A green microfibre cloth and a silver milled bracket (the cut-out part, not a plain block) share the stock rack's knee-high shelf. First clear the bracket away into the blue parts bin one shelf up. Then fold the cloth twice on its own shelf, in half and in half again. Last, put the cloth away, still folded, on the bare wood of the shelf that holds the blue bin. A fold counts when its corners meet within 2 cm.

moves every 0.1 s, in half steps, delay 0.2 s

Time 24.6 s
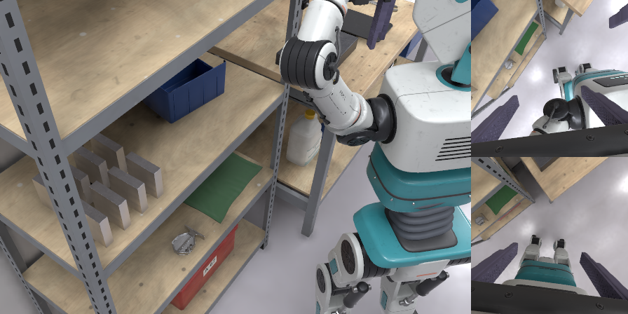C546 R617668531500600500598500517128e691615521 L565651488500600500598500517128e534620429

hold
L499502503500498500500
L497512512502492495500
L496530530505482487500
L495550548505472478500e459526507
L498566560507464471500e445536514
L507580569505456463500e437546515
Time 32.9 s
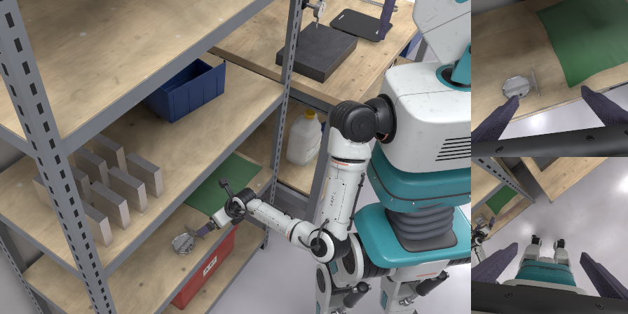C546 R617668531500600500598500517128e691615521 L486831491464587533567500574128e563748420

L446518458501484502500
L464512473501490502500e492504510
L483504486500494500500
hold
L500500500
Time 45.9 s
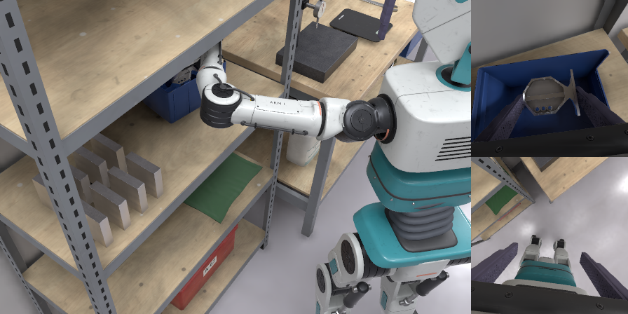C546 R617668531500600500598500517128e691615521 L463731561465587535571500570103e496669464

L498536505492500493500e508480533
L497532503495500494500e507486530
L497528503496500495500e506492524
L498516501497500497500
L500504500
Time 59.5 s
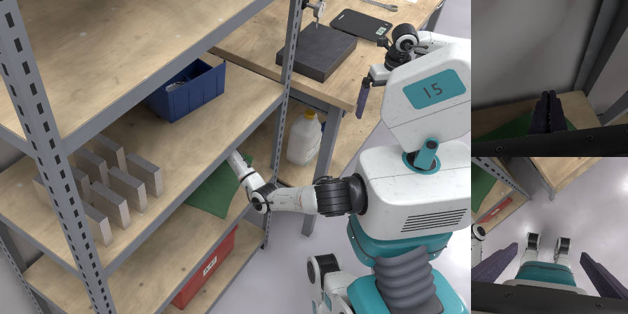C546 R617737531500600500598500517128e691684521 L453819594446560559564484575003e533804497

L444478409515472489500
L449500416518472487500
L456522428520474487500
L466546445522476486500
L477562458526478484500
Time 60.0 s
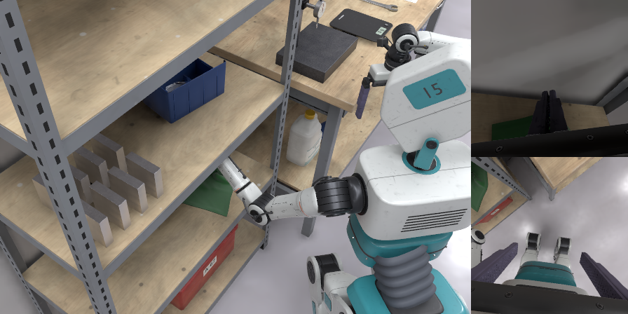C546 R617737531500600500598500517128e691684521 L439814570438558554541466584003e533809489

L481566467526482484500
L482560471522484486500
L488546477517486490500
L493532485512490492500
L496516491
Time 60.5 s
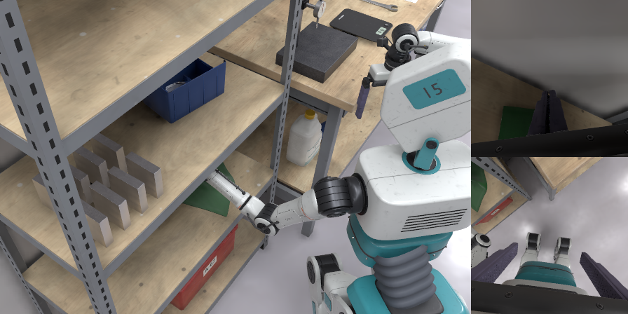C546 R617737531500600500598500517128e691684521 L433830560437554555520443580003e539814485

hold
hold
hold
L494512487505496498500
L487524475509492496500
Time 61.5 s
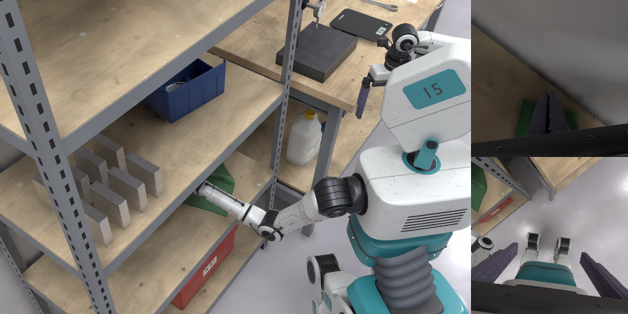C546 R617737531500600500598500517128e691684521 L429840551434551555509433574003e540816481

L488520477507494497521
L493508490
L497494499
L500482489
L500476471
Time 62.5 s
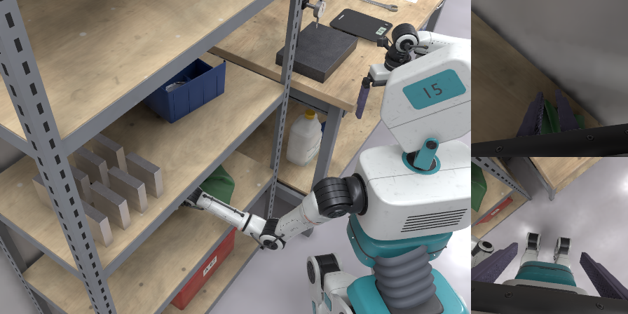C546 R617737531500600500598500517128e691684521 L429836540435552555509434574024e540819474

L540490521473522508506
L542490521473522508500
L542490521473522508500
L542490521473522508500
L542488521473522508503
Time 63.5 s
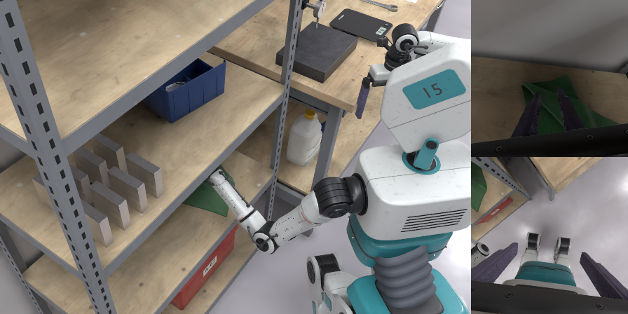C546 R617737531500600500598500517128e691684521 L451831551447570547549480585033e535817471

L579504548482518504500
L586510554487514501500
L586514555491510500500
L587516557493510499500
L585514556493510499500
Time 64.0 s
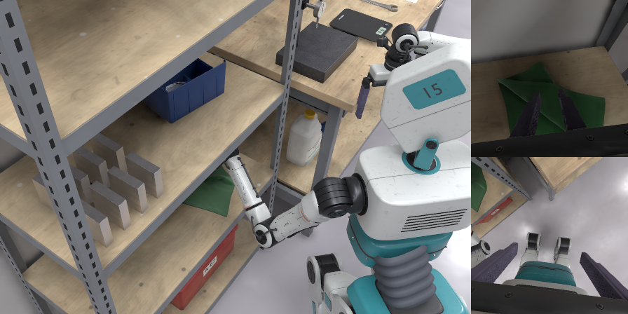C546 R617737531500600500598500517128e690684521 L472832564451576543561496579036e538817478

L578512552494508501500
L571512545496506500503
L555510534497506499500
L535506524497504499500
L519502513
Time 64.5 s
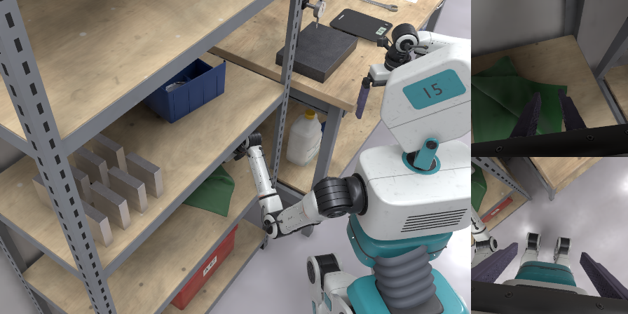C546 R617737531500600500598500517128e690684521 L492835577454578542567500575039e546817486

hold
hold
hold
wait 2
L492510512497494499500
L485520524496484495500
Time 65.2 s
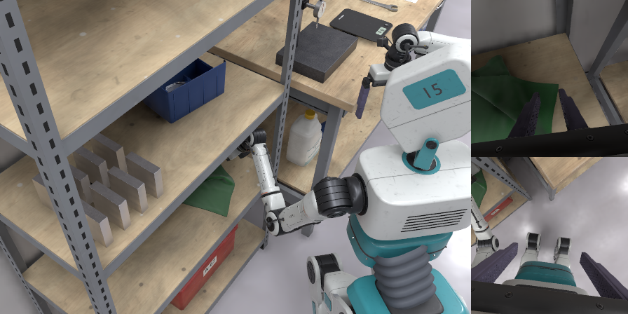C546 R617737531500600500598500517128e691684521 L494835578454578542567500574039e547817487

L481528535495478494500
L478532538493474494500
L480532538493474494500
L483528532496478495500
L489526520499488498500
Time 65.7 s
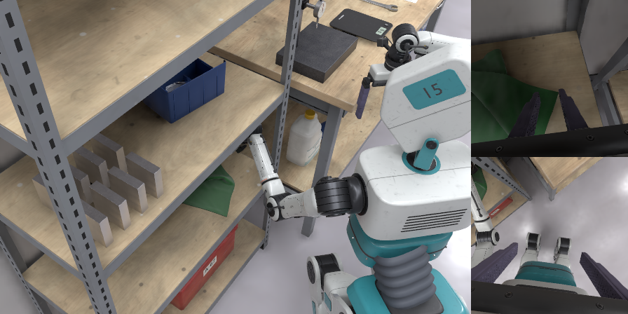C546 R617737531500600500598500517128e691684521 L489843587451583527551502586039e547809501

L495526509500494500500
L499526503
L498522501500500500485
L497516493498500501500
L492506488496500502471
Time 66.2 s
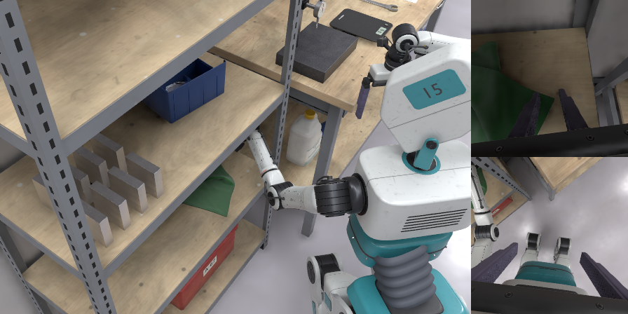C546 R617737531500600500598500517128e691684521 L487850590451584523545502589039e548807505

L493504485
L493504485496500500490
L493504485496500500495
L494504487498500501495
L497504493500500500495
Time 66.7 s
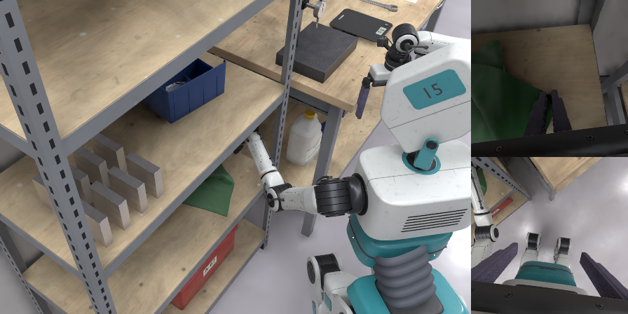C546 R617737531500600500598500517128e691684521 L486850587449584521545505589010e547807504

L499500494
L499478487505498502500
L497452479513498505500
L498430466520494511500
L498422452524490515490
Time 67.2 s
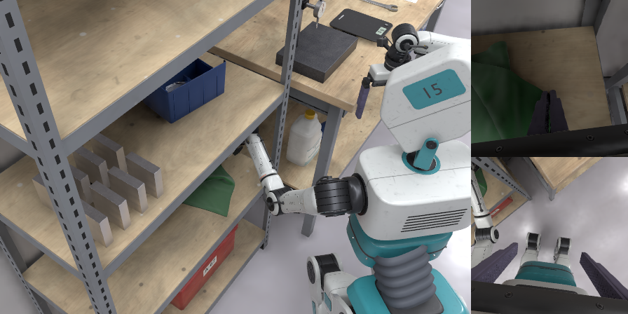C546 R617737531500600500598500517128e691684521 L485845583447581525545502589004e547811500

L501430443524486520500
L503442437525482522500
L504450437523480522500
L504452435523478522500
L504458435523476518500e526522445
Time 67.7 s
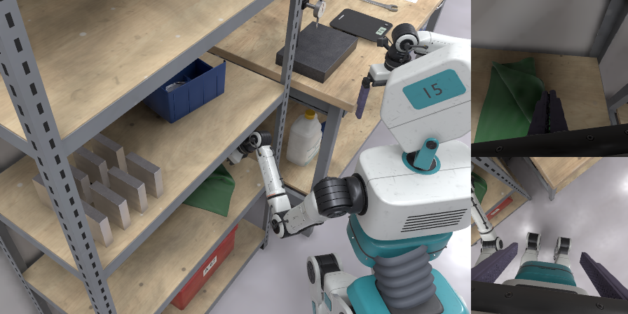C546 R617737531500600500598500517128e691684521 L486827568431564534534488593003e553821483

L502464431522472514500e526516455
L500474432520468511500e532512473
L498482433518464505500e533508485
L496488434516462502500e531506495
L497494435515464500500e529504496
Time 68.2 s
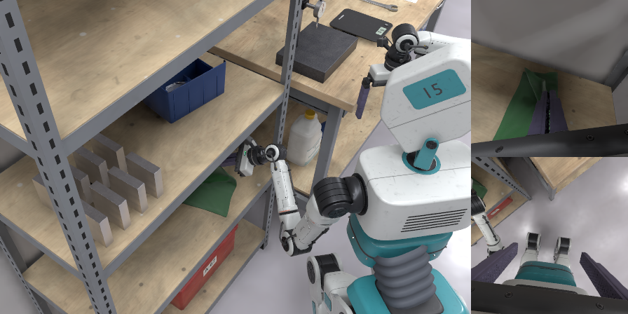C546 R617737531500600500598500517128e691684521 L486818550416549524511472595003e561825472

L506510440521470497500e533508481
L512526444526476495500
L514538448531480491500
L516546453533484490500
L518546457531486491500e535502441
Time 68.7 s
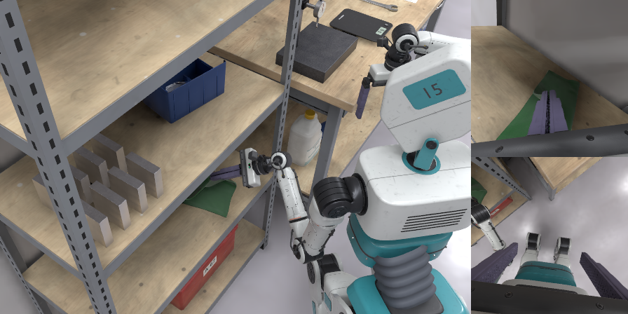C546 R617737531500600500598500517128e691684521 L488822534414549512485452586003e571827465

L518542461528486490500e521498440
L513532470523490492500e511496451
L508522479515494495500e506498464
L504510489507496497500e501500482
hold
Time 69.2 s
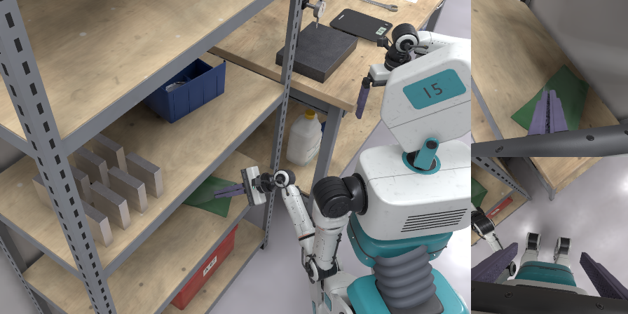C546 R617737531500600500598500517128e691684521 L492832525416552515473435571003e577827451

hold
hold
hold
L503512492506500499500
L508526483513498499500e504494456
L510530478514498498500e505492447
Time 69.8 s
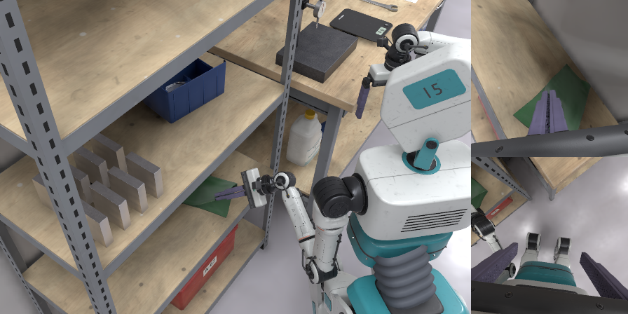C546 R617737531500600500598500517128e691684521 L493834524416552516472434569003e577827449

L511530480514498498500e501490449
L512530479514498498500e506488451
L511530480513498499500e513486457
L509526481512498497500e510486463
L506520484510498498521e499488468
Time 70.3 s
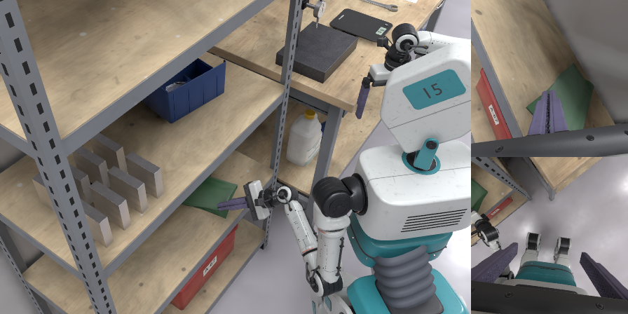C546 R617737531500600500598500517128e691684521 L496842518416551521470426560003e579824436

L502508495e493496485
L501494502
L507482490
L513474475
L517472468497502499500
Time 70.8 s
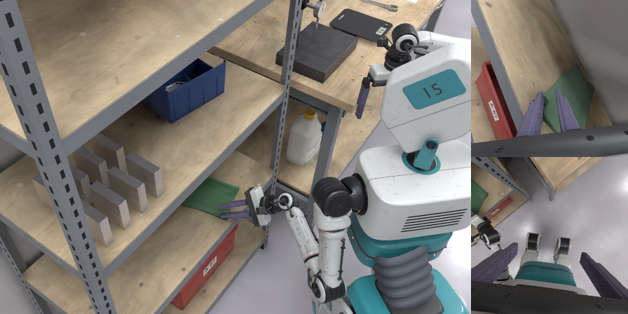C546 R617737531500600500598500517128e691684521 L497842515417551522469423556024e579822431

L514472472493506499507
L506480489487514499500
L495488504479518498506e455498492
L489494514477522497500e441504505
L488494517476524495507e441504509
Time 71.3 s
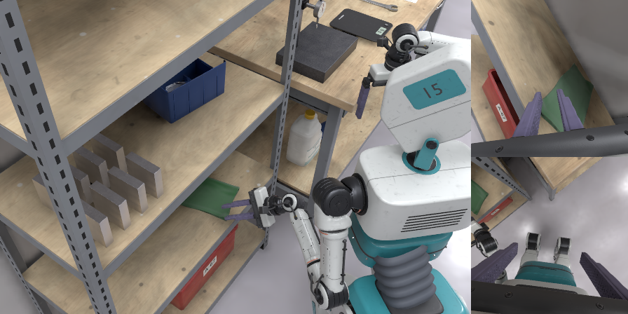C546 R617737531500600500598500517128e691684521 L499837511420554525473430566037e576820425

L488494517474524496500e440502512
L488492517474524496506e437500515
L490494516474524496500e438498517
L490492516474524496506
L488492517476524495500
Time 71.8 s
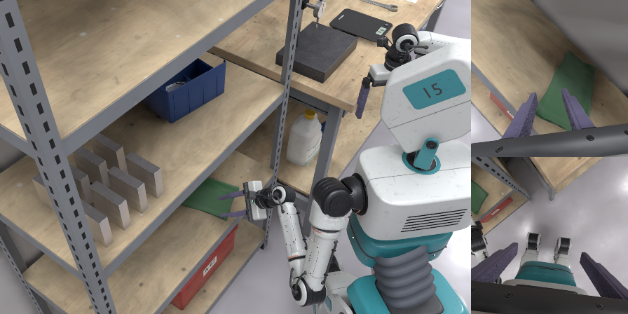C546 R617737531500600500598500517128e691684521 L496835515428563528488449585050e560820428

L487494515476524495507
L489494514474524496500
L489494514474524496505
L489494514476522495500
L491494513479518496500
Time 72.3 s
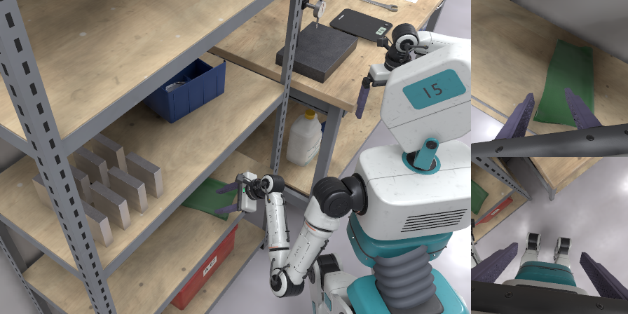C546 R617737531500600500598500517128e691684521 L493833519437573528508471595068e544818434

L493496510486514498500
L496498506490510498500
L496498502495506498500
L498498501497502499503
L500500500500500500500
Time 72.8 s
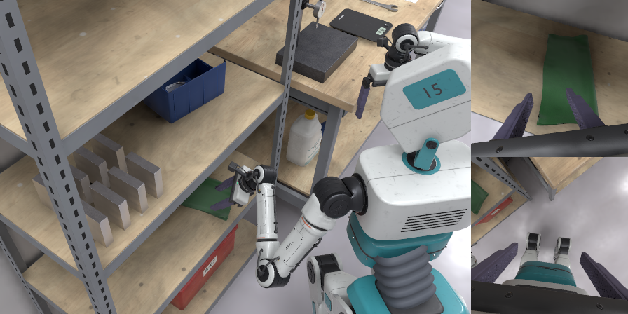C546 R617737531500600500598500517128e691684521 L491832522442578525519483597068e536815439

hold
hold
hold
L493504508498508501500
L486508517496520502505e482484489
L478510525495528502500e473478484
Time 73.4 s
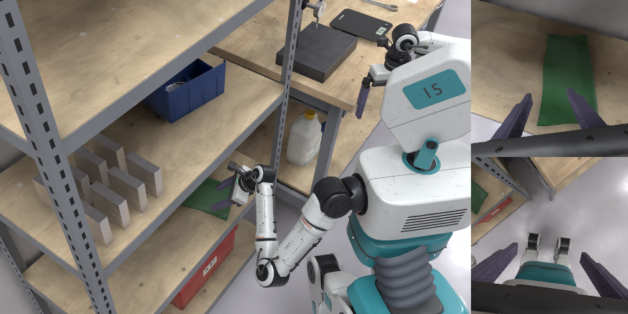C546 R617737531500600500598500517128e691684521 L491832522442578526520483597071e536815439

L475510531494534501505
L471512533494536501500
L471512533495538502504
L471512533495538502500
L474512534494538501504
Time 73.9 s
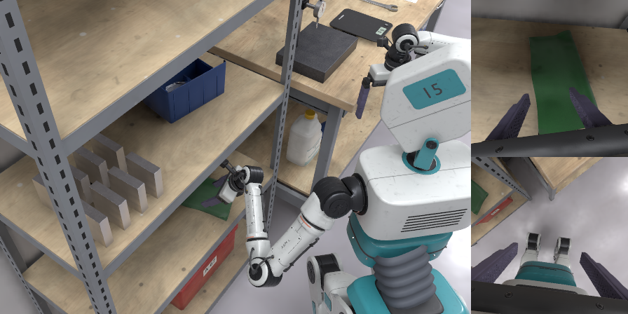C546 R617737531500600500598500517128e691684521 L484835529451579537547489588085e528809435

L474514534492538501500
L473514532493536503504
L473512532495536502500
L475512531495538502504
L474514529494538501500
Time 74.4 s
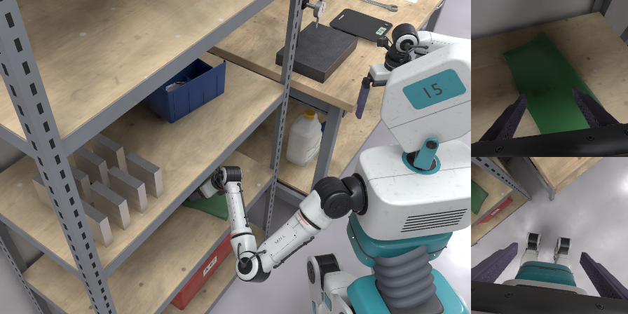C546 R617737531500600500598500517128e691684521 L476839538464581546575495566093e518801437

L474514529494536501503
L477512526495530502500
L482514519496524502500
L490522511498516501500
L495528504498508501500
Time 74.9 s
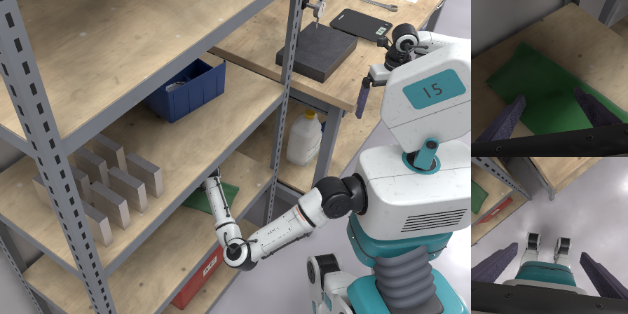C546 R617737531500600500598500517128e691684521 L470842546479584551592499539100e510794442

L498530501
L500526500501498502500
L500516496501490502500
L503506492500482500500
L503504488499472498500
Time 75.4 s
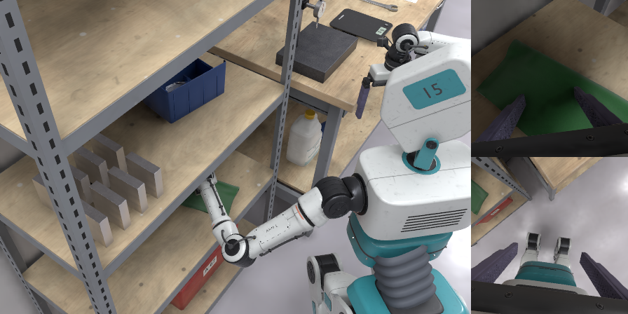C546 R617737531500600500598500517128e691684521 L468849547481584551594500535100e512795443

L504504485500466500500
L503504483500464500500
L503504481500464500500
L503502481500464500500
L504502480500464500500
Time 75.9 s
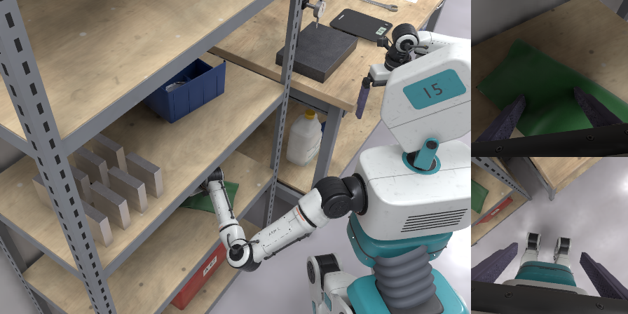C546 R617737531500600500598500517128e691684521 L469849544467583545581500559100e516801443

L504504480500464500500
L504502480500464500500
L505502482497464499500
L503504483497464499500e510514522
L503504481500464500500
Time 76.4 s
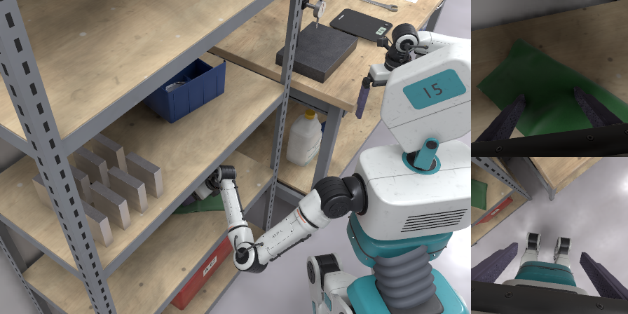C546 R617737531500600500598500517128e691684521 L470849539454583532557500582100e521806446

L504502480500464500500
L507502481500464500500
L504504480500464500500
L504504480500464500500
L505502482499464498500
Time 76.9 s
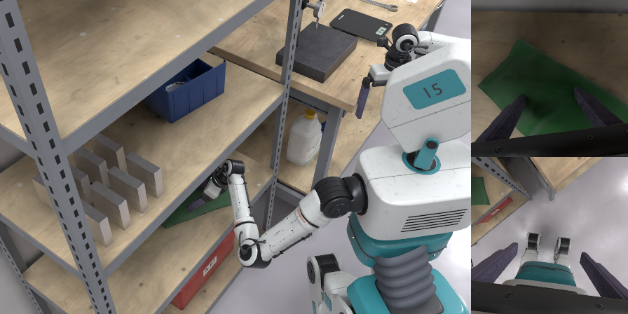C546 R617737531500600500598500517128e691684521 L472849534446583516528500596100e525811453

L507502481497466499500
L506504480498466501500
L504502480500466500500
L506502484500468500500
L505502487500474500500
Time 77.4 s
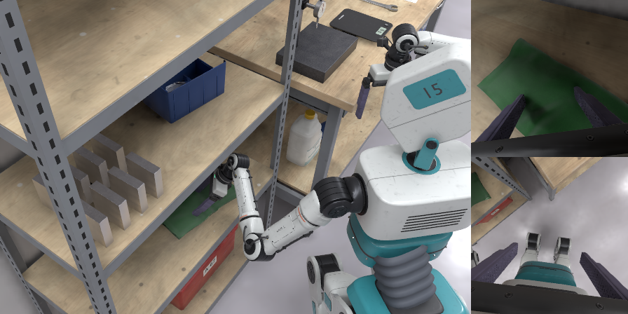C546 R617737531500600500598500517128e691684521 L473849529444583498496500600100e528814461

L503500492500482500500
L500480496
L502460499500500500492
L514452511501512502500e485490500
L526460523500524504484
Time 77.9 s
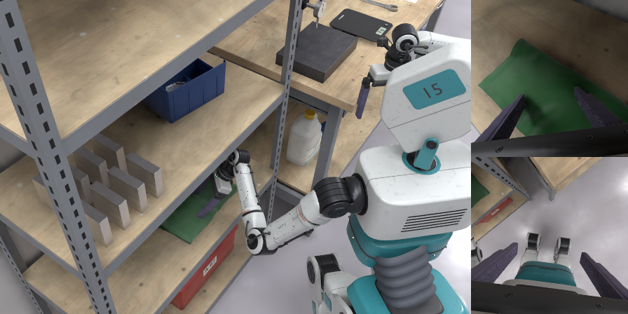C546 R617737531500600500598500517128e691684521 L474846527445583489479500598100e529814466

L535474530501530506500
L537484534501532506492
L539490533501534506500
L540490535501534506492
L540488535501534506500
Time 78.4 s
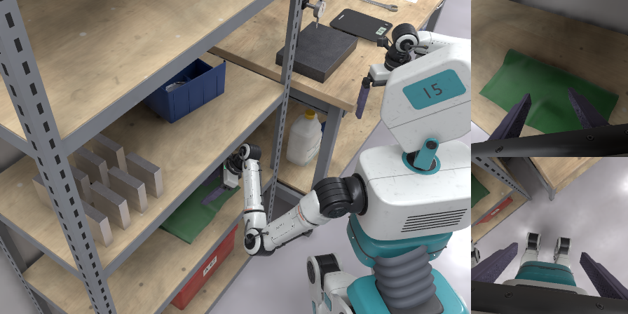C546 R617737531500600500598500517128e691684521 L482838534440580503504499600076e528813462

L540488535502534504492
L542488534502534504500
L541490532501532506493e490492487
L538490531501530506500
L534490526502528504497
